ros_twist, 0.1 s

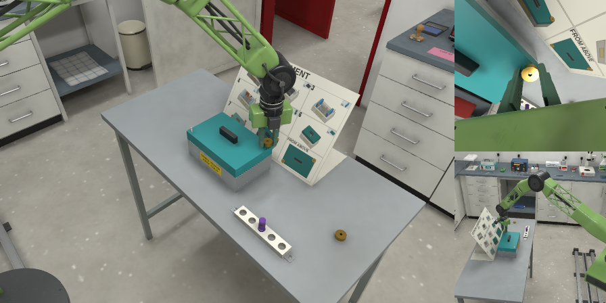R 1015 86 109, 0 0 -100, 100 2 0, 29. Base. Camera 765 -669 818, 12 72 -68, 98 -17 -1

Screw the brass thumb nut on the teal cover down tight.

twist: {linear: {x: 0.000, y: 0.000, z: 0.000}, angular: {x: 0.00, y: 0.00, z: -1.53}}
gripper: {position: 0.000}
cmd_vel: {linear: {x: 0.000, y: 0.000}, angular: {z: 0.00}}
